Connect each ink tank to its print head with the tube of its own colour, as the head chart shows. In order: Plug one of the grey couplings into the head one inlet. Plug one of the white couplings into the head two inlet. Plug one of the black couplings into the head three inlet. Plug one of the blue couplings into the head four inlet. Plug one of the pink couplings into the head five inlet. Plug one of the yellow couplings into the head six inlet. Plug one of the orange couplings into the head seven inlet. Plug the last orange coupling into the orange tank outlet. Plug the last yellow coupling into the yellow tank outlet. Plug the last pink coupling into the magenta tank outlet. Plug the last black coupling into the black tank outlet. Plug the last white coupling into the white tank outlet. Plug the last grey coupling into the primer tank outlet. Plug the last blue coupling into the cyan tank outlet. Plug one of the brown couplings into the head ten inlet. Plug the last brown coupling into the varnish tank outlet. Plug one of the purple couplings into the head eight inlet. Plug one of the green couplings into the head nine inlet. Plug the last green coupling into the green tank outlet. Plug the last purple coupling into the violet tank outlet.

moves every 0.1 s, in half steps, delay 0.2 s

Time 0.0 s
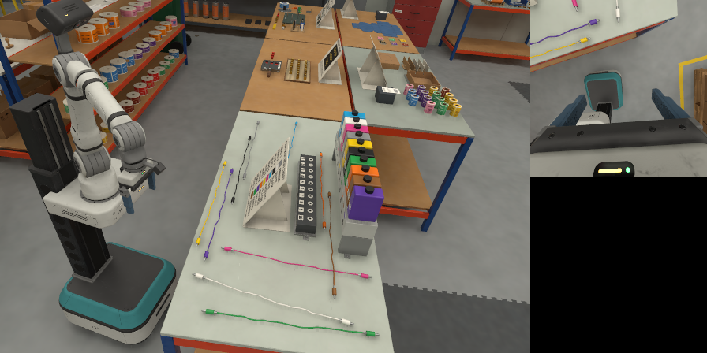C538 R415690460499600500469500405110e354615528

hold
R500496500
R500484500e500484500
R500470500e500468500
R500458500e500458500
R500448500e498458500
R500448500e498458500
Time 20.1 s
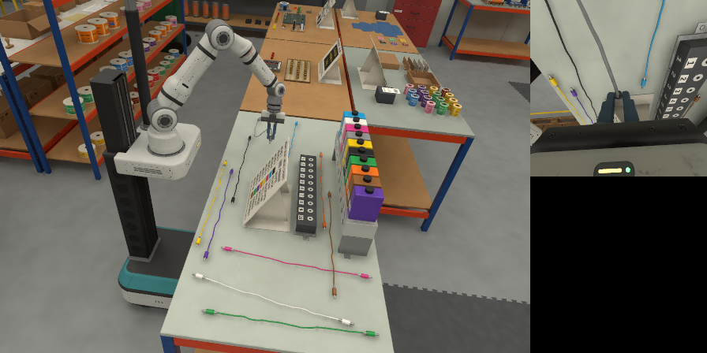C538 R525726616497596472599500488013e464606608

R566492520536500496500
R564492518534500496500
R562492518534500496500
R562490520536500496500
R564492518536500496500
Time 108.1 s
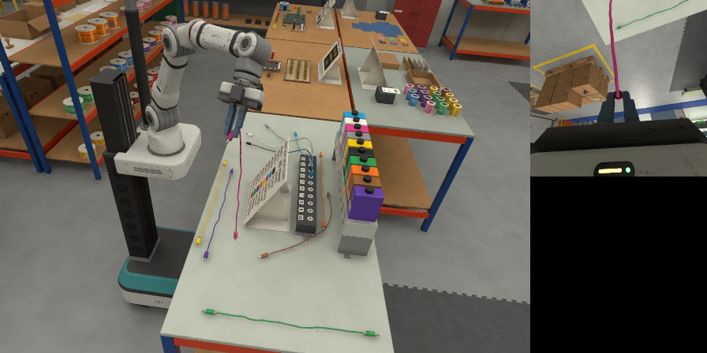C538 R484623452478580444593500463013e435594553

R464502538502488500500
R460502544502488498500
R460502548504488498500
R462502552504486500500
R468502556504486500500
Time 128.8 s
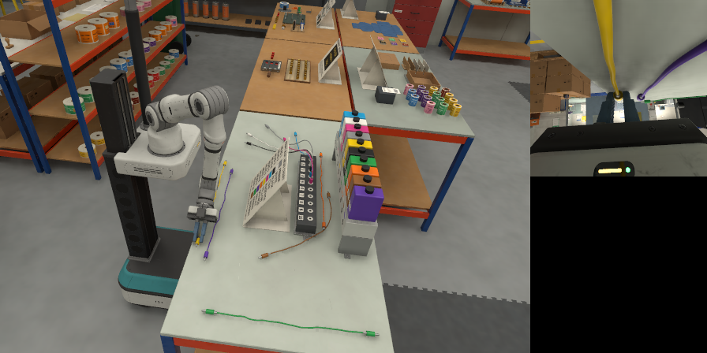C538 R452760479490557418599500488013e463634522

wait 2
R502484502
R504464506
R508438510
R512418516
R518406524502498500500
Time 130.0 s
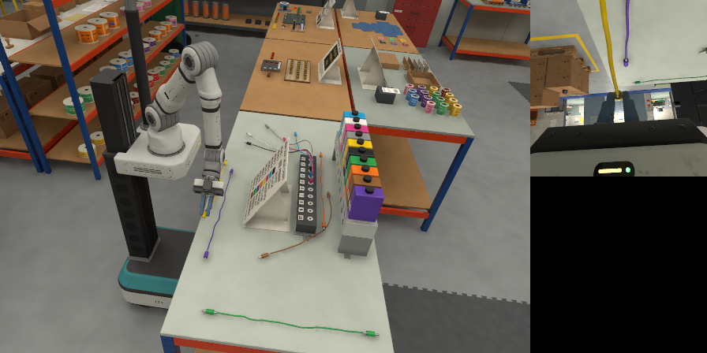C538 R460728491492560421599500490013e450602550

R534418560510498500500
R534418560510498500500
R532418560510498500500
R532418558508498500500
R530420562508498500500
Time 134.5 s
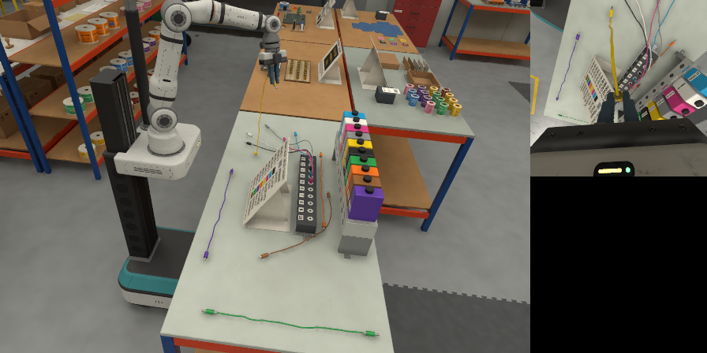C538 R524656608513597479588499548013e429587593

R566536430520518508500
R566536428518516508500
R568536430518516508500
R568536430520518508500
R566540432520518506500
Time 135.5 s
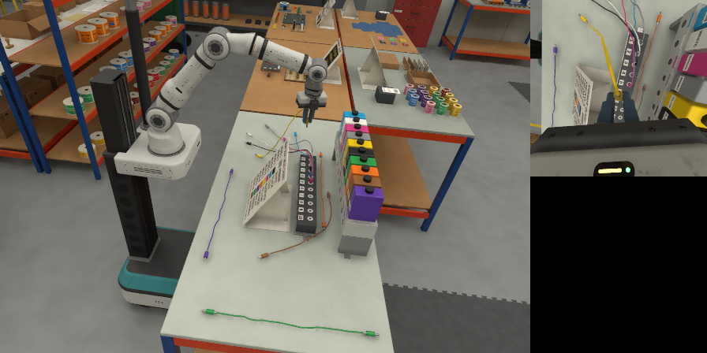C538 R557681571498599516599499516013e467606576

R530582450526524500500
R532584450526522502500
R532584452526522502500
R524588460524518500500
R514592470520512498500
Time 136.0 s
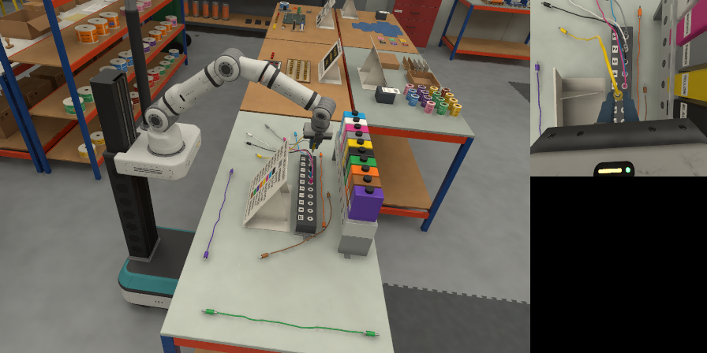C538 R565703557503592540600499494013e479621561

R506598480518506498500
R500600486516502498500
R498598490514500498500
R498590494510500500500
R500568498
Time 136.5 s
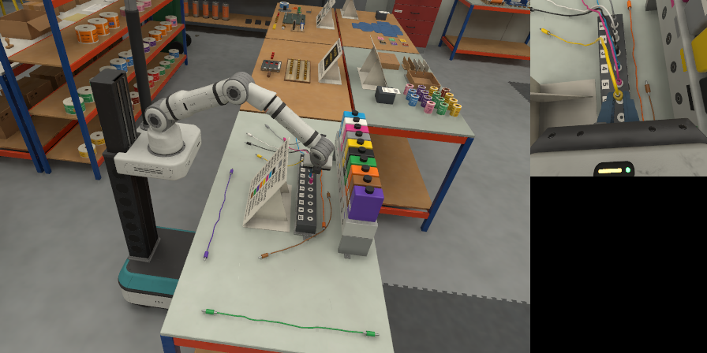C538 R567729552507584554599499489013e487637551

R500544498
R498520500
R498506500500500498500
hold
hold
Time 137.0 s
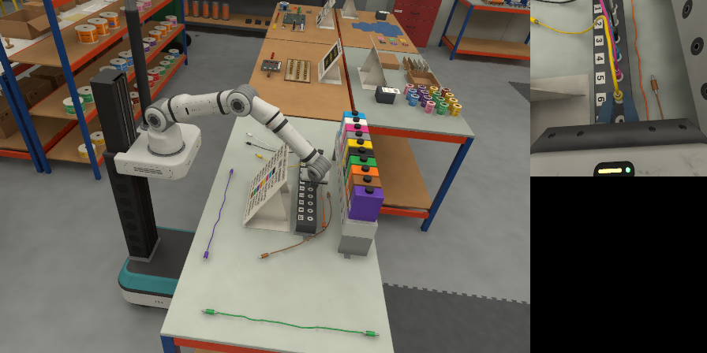C538 R567740552507583556599499489013e489644550

hold
R500498500
hold
R500498500
R500498500
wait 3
R498504500
R498506500
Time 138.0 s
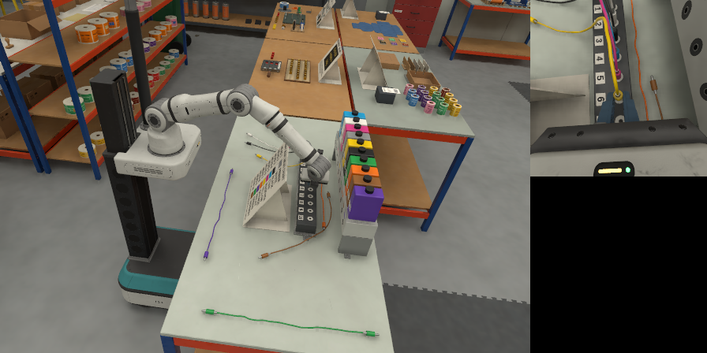C538 R567740551507583556599499489013e489644550

R500506500
R500506500
R498506500
R498506500
R500504500
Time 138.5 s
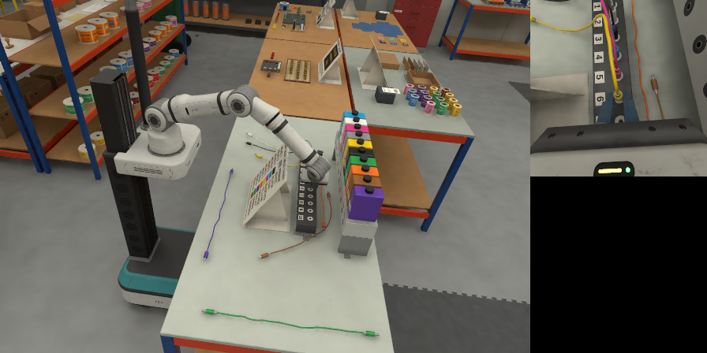C538 R567742551507583556599499489013e489645549

R500504500
R500506500
R498506500
R498506500
R500504500
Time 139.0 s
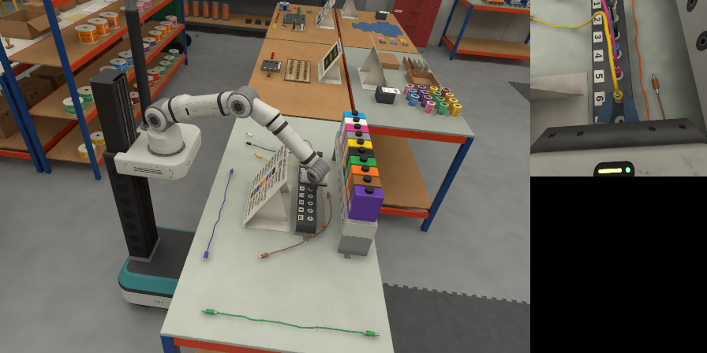C538 R567743551507583556599499489013e490646549

R500506500
R498506498
R498508498
R498508498
R498508500
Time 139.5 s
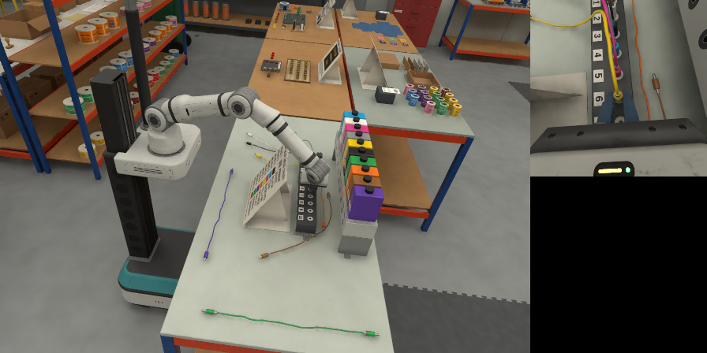C538 R567744552508582556599499488013e490646549

R498508500
R498510498
R498510498
R498512498
R498512498
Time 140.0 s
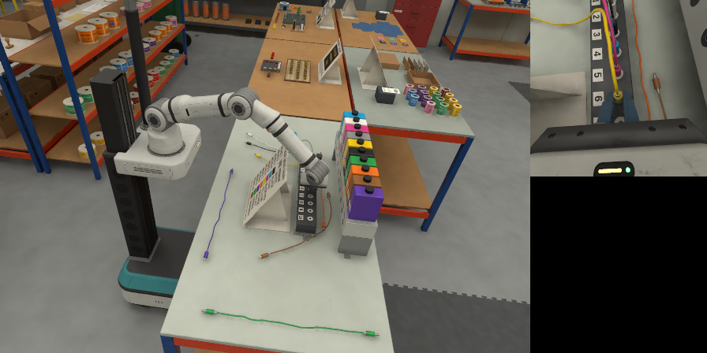C538 R567745552508582557599499488013e490647549

R498512498498500502500
hold
hold
R498512500
hold
R498512500
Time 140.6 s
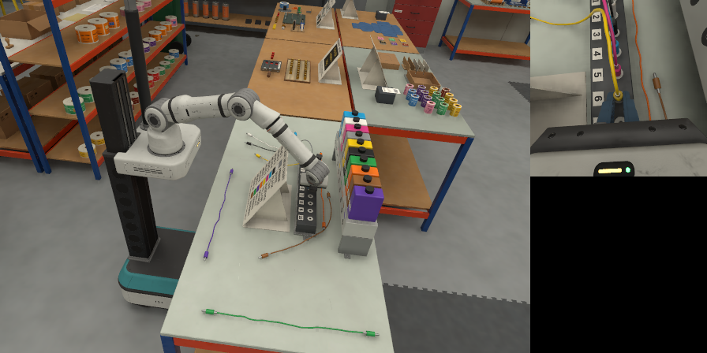C538 R567746552508582557599499488013e490648549

hold
R498510500
R498512500
hold
hold
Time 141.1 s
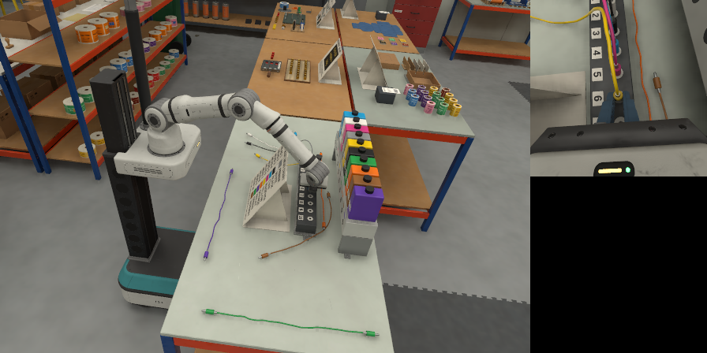C538 R567746552508582557599499488013e491648549

R498506500
R498502500
R498498500
R498496500
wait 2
R498498500
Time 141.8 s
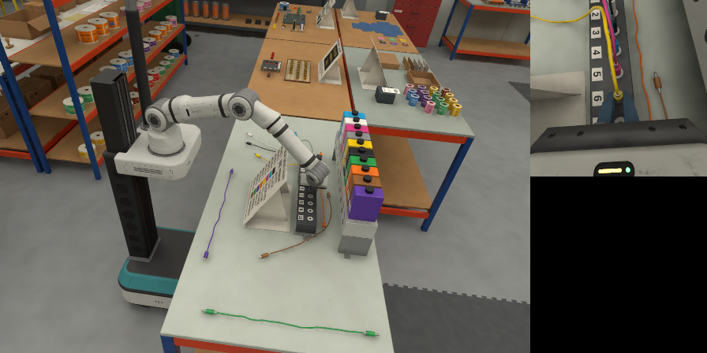C538 R567746552507583556599499488013e491647549

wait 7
R498498500500500500515
R498498500500500500514
hold
R500500500
hold
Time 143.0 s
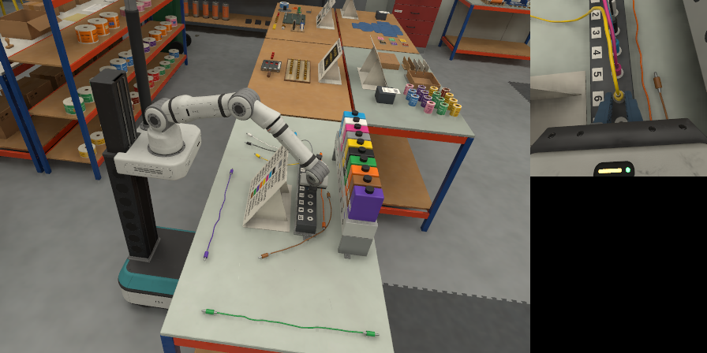C538 R567746552507583556599499488027e490647549

hold
R500498500
R500490498
R500476496
R498456494
R496438494
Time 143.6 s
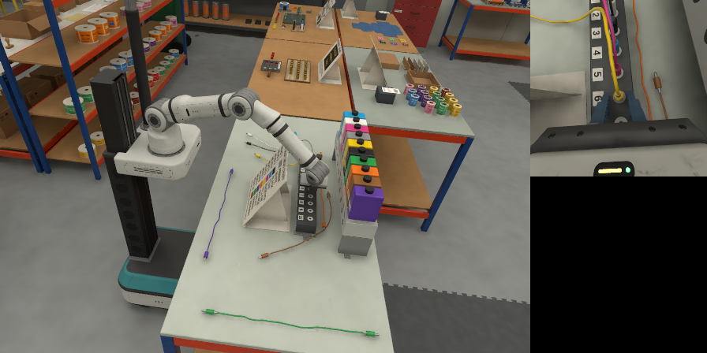C538 R567745551507583556599499488027e490646549

R494424500
R494416510
R492412524
R490412532
R490418534500500502500
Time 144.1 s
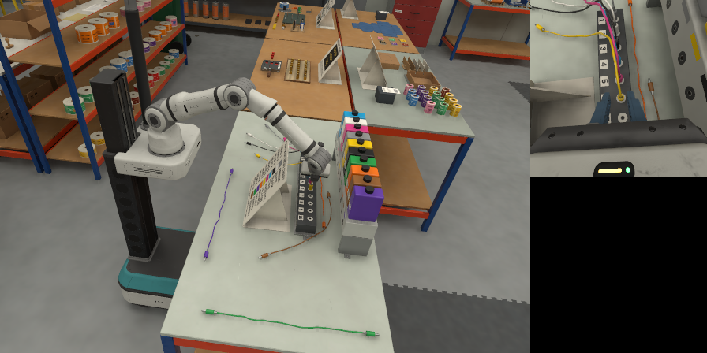C538 R566726552508583556599499488027e484633552

R490428536500504502500
R492442538498510504500
R492458538496516506500
R492476540494524508500
R494490542492530510539
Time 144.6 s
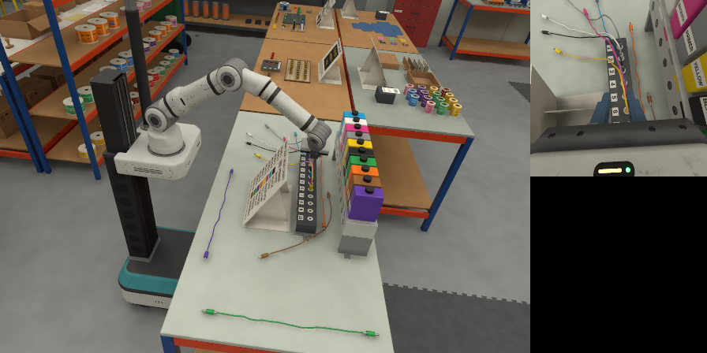C538 R563707562509584554598501483027e478620560

R494496542490532512500
R494496542490530512500
R492496542492530510500
R492496540492532510500
R492496540492532510500
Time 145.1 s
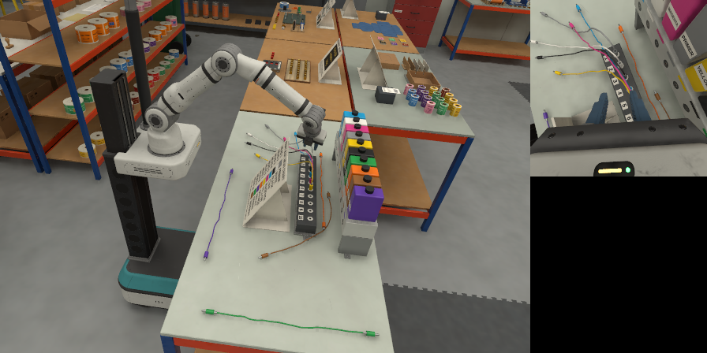C538 R562705572513588545591508459040e473613567

R492496542490532512500
R492496542490532512500
R492494542492530510500
R492494540492530510500
R492494540490532512500
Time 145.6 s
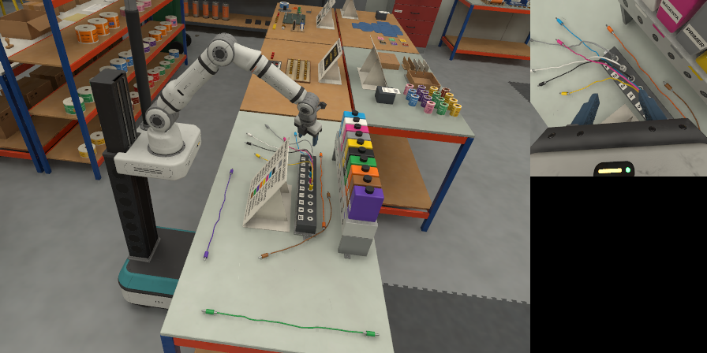C538 R560704584516593532571512431066e468607577

R492496542490532512500
R490496542492532510500
R490496540492532510500
R490496540492532512500
R494498540494532512500
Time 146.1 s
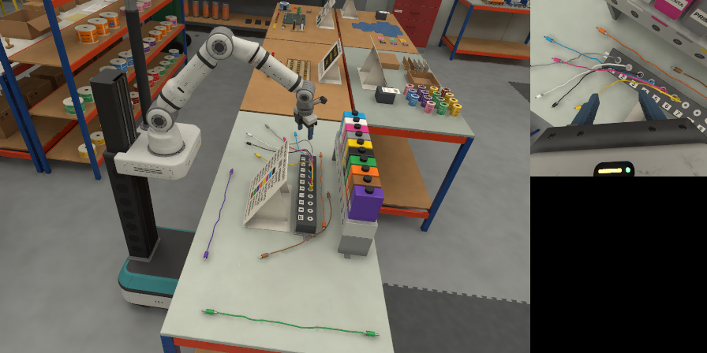C538 R558703595514597520546511412066e466604585

R498502536496532510500
R502508532498532510500
R506512530502532510500
R508516530504532510500
R510516528506534510500
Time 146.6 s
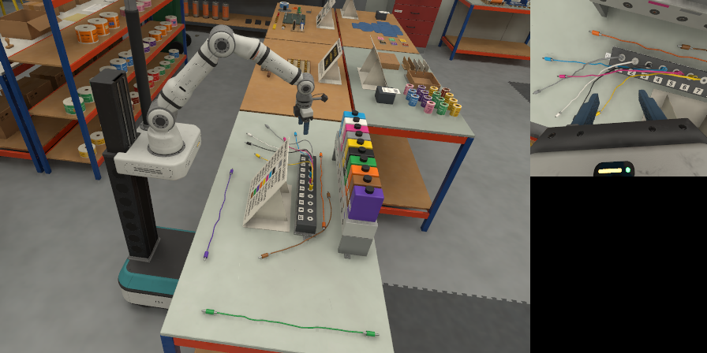C538 R558703605509599513517511402066e469607591

R510516528506534510500
R510516526506532508500
R510516526504532508500
R512516528504532508500
R512516528506532510500
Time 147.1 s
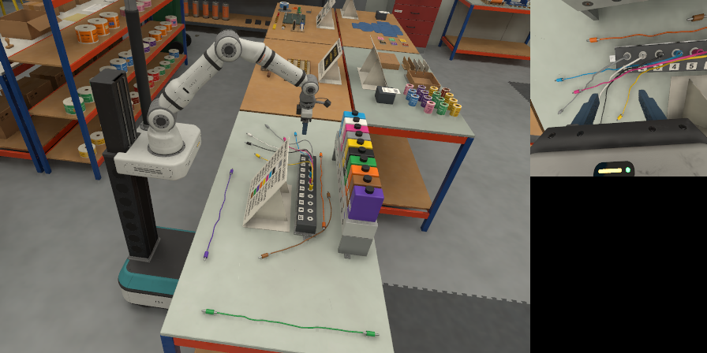C538 R560708613504599515484516403066e474612594

R512516528506534510500
R510516526504534508500
R510516528504532508500
R510516528506532510500
R512516528506534510500
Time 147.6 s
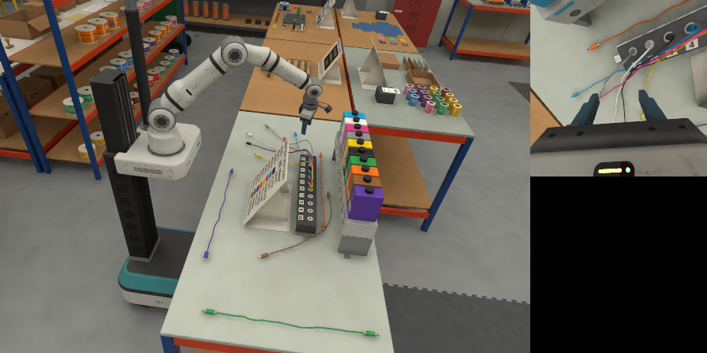C538 R564712620501598519454517413066e479617597

R510516528506534508500
R510514528504532508500
R512516526504532508500
R512516526506532508500
R512516528506534508500
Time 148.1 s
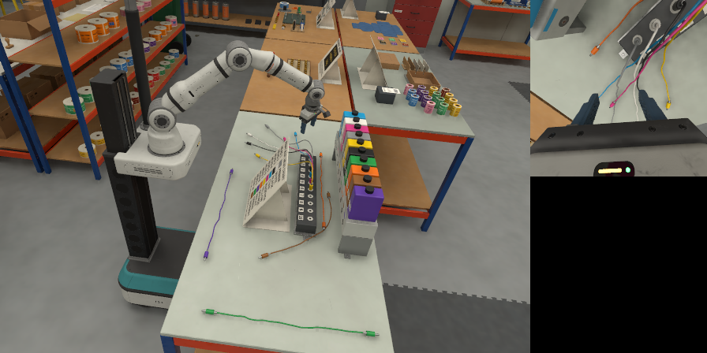C538 R567717628499597523428516433066e483623600

R510514528506534510500
R510516528504532510500
R512516528504532508500
R514518526506532508500
R516524520506532508500
